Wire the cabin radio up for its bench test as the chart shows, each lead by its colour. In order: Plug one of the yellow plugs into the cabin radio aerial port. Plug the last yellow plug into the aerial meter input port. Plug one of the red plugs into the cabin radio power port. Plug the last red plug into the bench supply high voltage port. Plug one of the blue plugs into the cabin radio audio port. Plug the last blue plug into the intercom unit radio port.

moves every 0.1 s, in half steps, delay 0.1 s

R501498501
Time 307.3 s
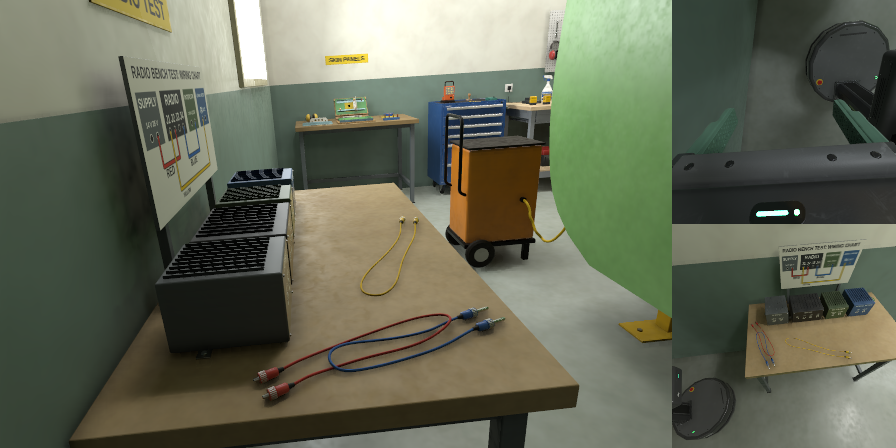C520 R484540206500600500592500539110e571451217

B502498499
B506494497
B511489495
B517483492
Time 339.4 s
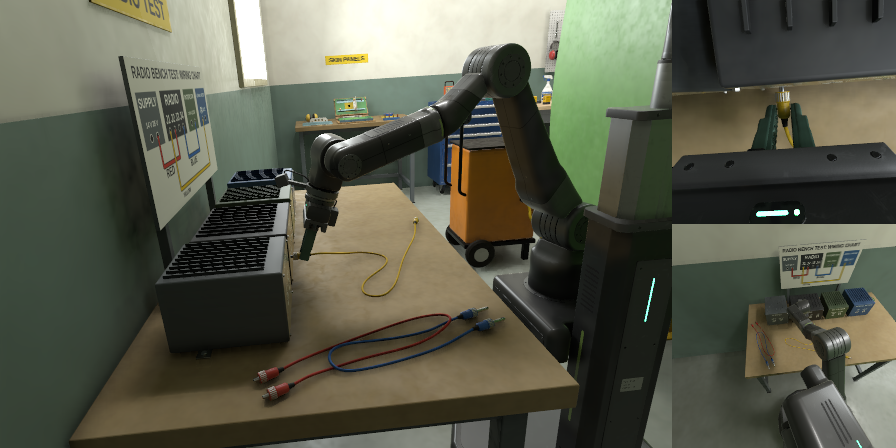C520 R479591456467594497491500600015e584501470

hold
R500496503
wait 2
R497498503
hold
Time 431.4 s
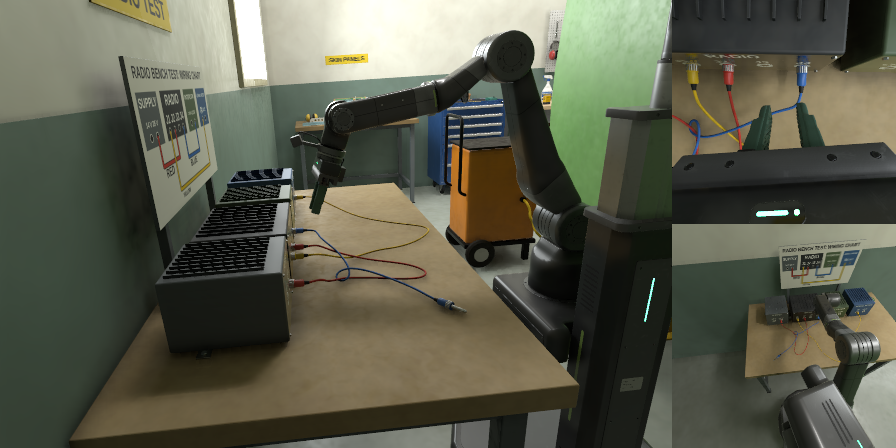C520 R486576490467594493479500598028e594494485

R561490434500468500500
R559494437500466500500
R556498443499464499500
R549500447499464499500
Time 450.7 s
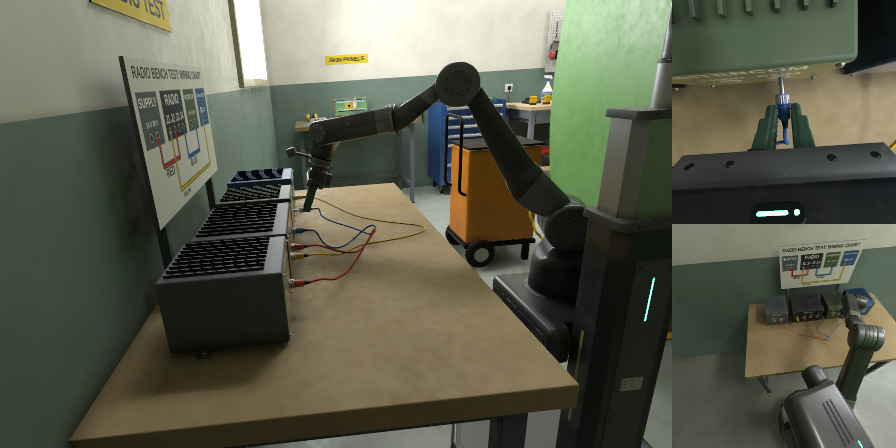C520 R475591542466594497491500600015e575507506

R494500500
hold
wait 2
R499500499
R497500500
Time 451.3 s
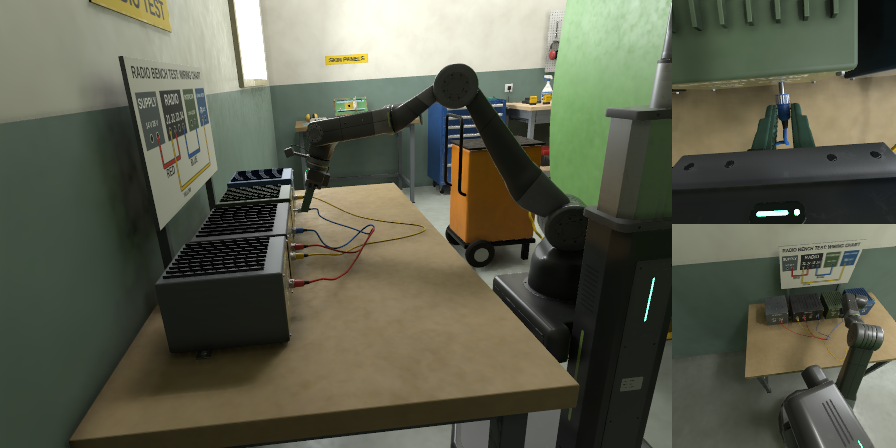C520 R473591542466594497491500600015e574508506

R496500499
R494500500
R493498499
R490498499
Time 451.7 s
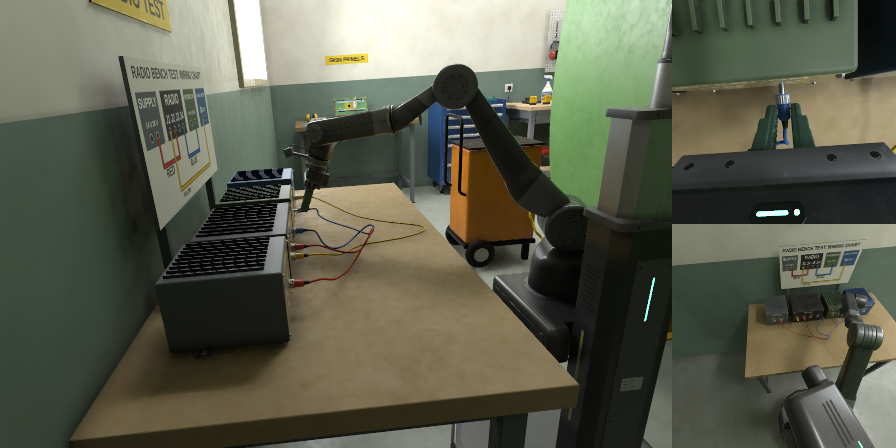C520 R473591542467594497491500600015e573508506

hold
R490500499
R489500497
R487500499
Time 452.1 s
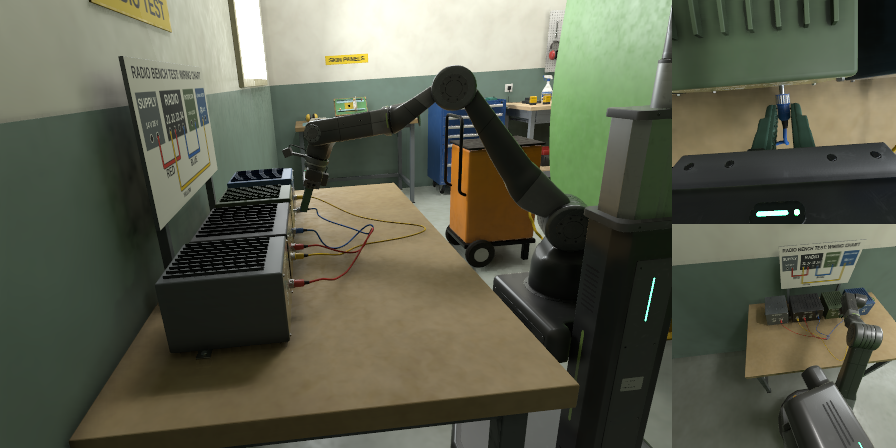C520 R473591542467595497491500600015e573509506

R492500500499500501500
R493500499
R493500499
R493500499
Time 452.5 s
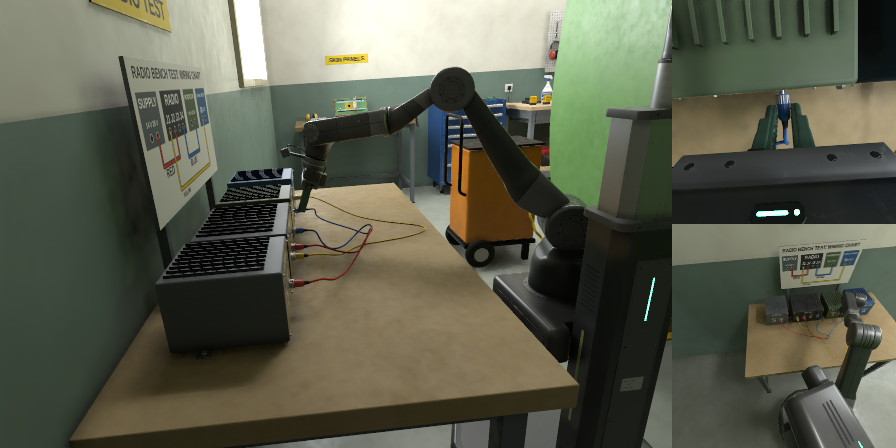C520 R471591542467594497491501600015e572510506

R493500499
hold
R494500500
R494500500
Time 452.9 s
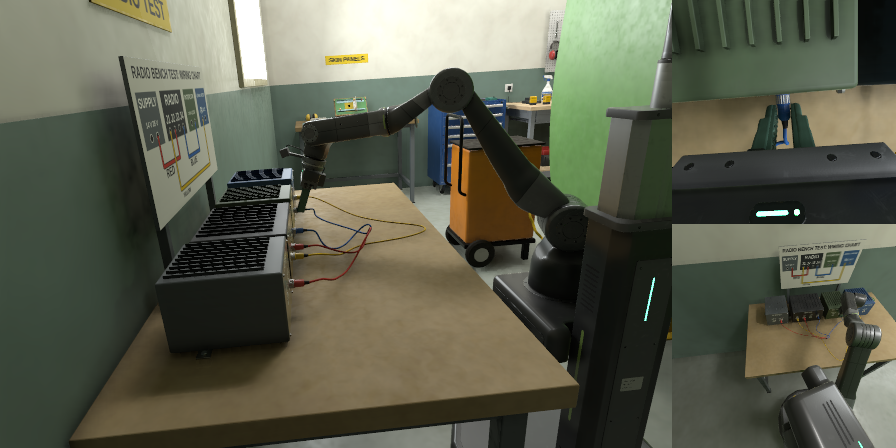C520 R471591542467594497491501600015e571510506

R493500499
R493500499
R493500499
hold
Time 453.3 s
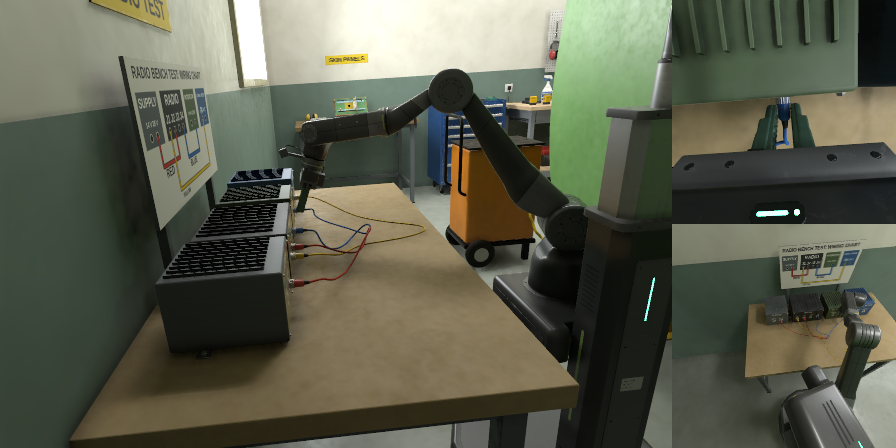C520 R470591542468595497491501600015e571511506

R492500500
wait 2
R497500500
R500500500
R503500500
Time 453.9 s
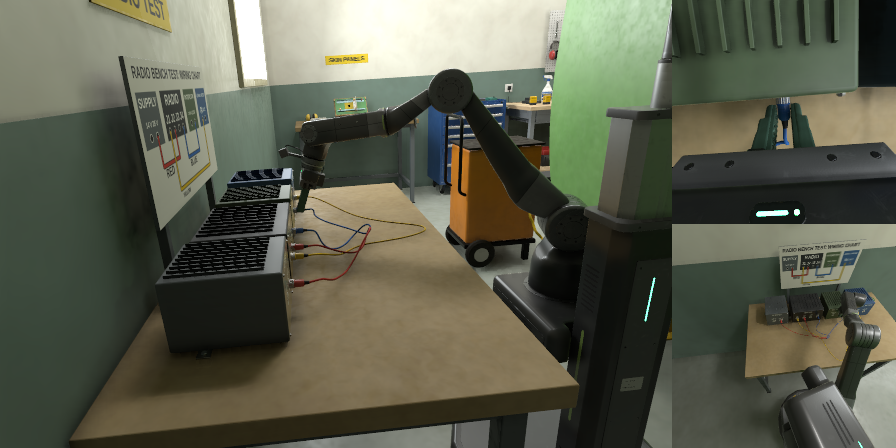C520 R470591542467594497491501600015e571510506

R506498500
R507498501
hold
R506498500
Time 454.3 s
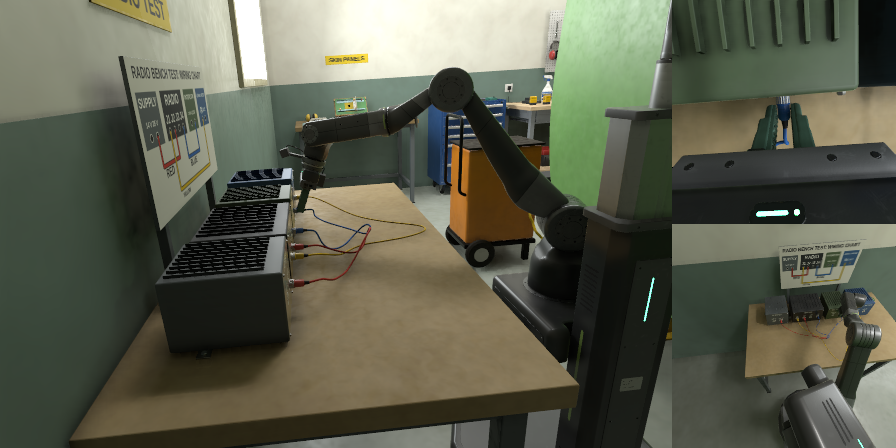C520 R470591542466594497491501600015e572510506

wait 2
R506498500500500500514
R506498500500500500513
hold
R504498501
hold
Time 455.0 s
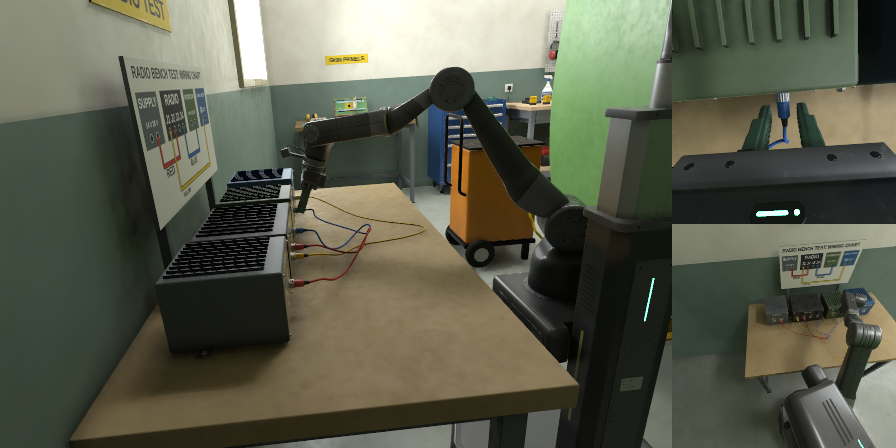C520 R471591542466594497492501600028e572509506

hold
hold
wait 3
R504486499
R510474498
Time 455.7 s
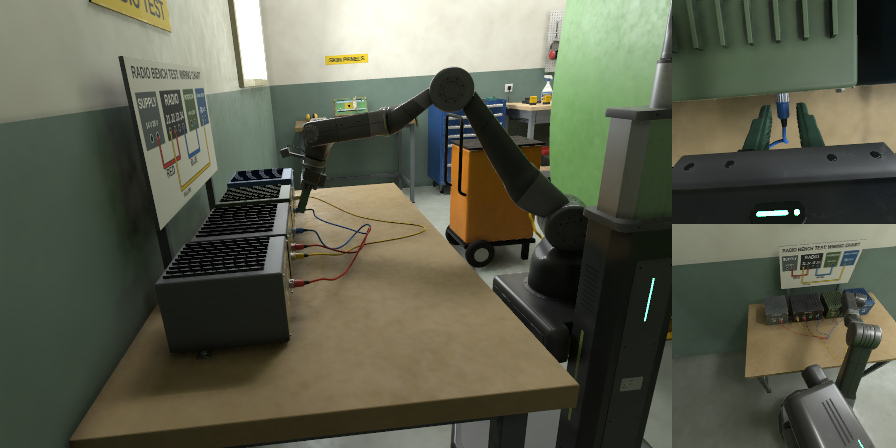C520 R471591542466594497491501600028e572510506

R516458501
R523446503501500501507
R534440494
R546440481500498500519
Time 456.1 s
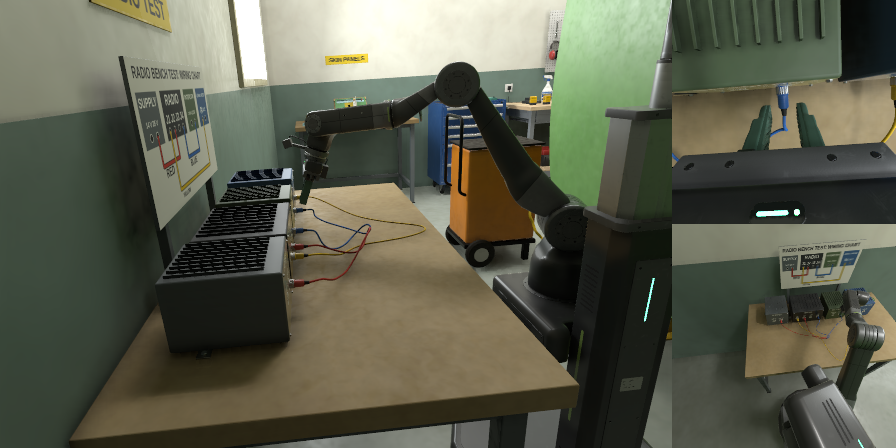C520 R473583542466594497491500600028e576506506

R553446471
R557452464501500499530
R562460462
R564464459500500500511
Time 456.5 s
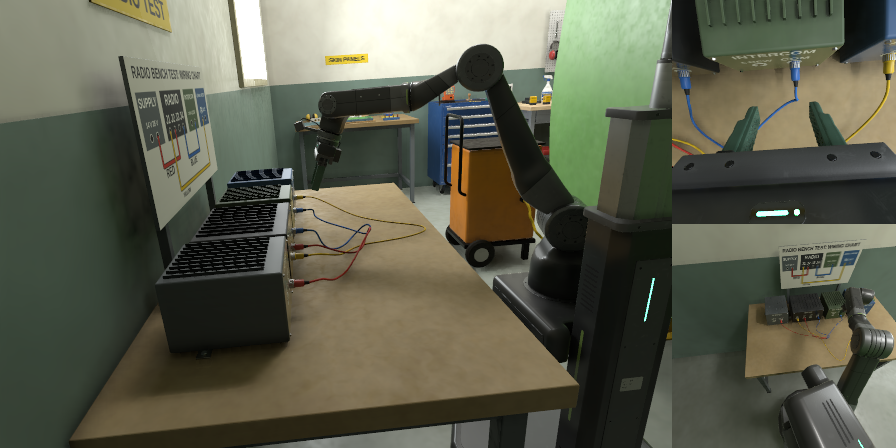C520 R486570536466594498491499600059e591496500

R566468458
R564470457500500500510
R563474455
R563478455499500501510
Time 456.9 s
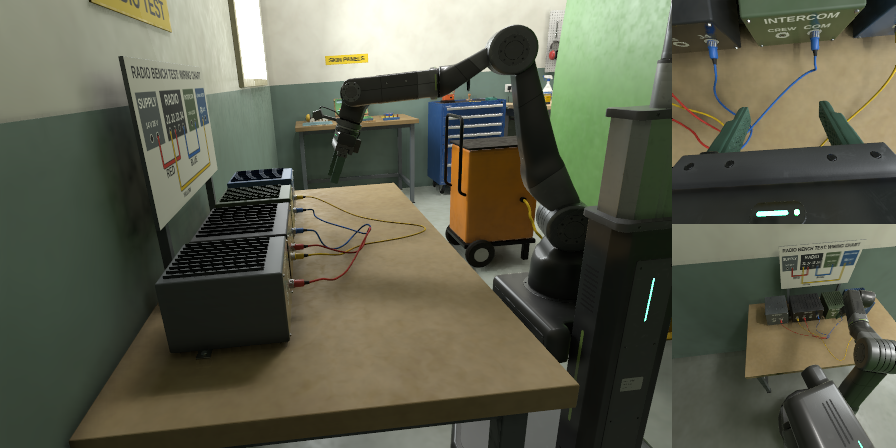C520 R498565528466594498491499600080e603490496

R566480455
R566480452499500501510
R566484452
R563486452500500500507
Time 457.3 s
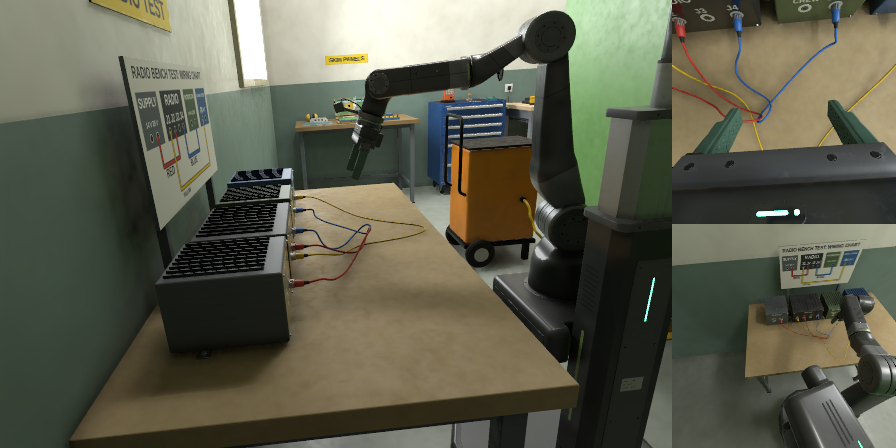C520 R512560518464593497491500600100e619486492

R556490457499500501500
R549494461499500501504
R539496471
R529498481
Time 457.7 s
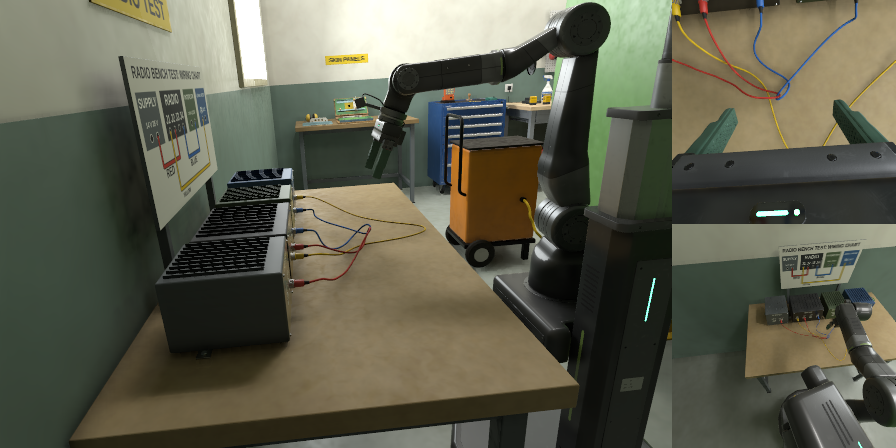C520 R525558507463593497491500600110e636484489

R515500490
R506498497
hold
hold
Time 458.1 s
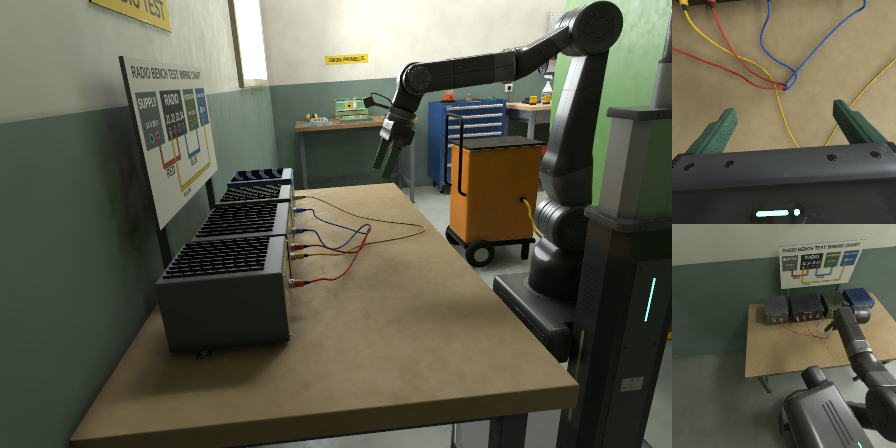C520 R527558505463593497491500600110e638484489

hold
hold
hold
hold
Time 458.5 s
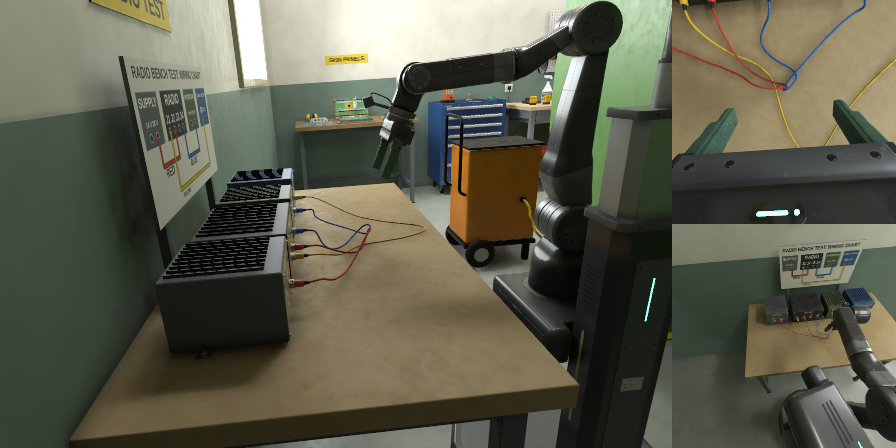C520 R527558506464593497491500600110e637484489

hold
hold
